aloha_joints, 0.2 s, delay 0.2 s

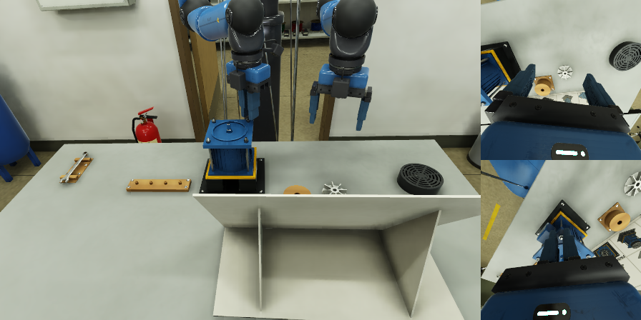R joints -29 5 101 0 -106 68, 418 -31 174, 0 0 -100, 64 77 0, 14. L joints -7 5 101 0 -105 -13, 460 171 169, 0 0 -100, 34 94 0, 94. Torso joints 840. Camera 1042 -4 525, -78 -7 -63, -5 100 -6
[-0.117, 0.080, 1.754, 0.001, -1.834, -0.228, 1.00, -0.500, 0.089, 1.759, 0.000, -1.844, 1.191, 0.15, 0.840]

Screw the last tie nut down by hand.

[-0.117, 0.080, 1.755, 0.001, -1.835, -0.227, 1.00, -0.495, 0.079, 1.770, 0.002, -1.844, 0.778, 0.15, 0.840]
